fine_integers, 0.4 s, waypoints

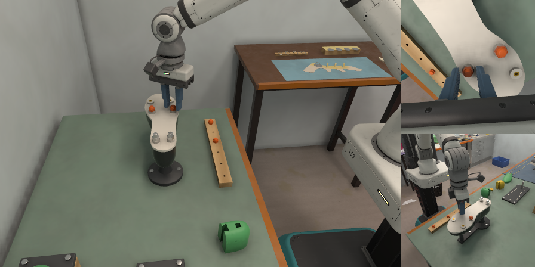R 665 -181 939, -1 0 -100, 88 -47 -1, 27. Camera 666 557 1404, -9 -79 -61, -100 9 2
66498,-18074,93856,-26898,-16162,93,2660

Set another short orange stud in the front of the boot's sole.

66351,-18074,96080,-25896,-17714,111,2496
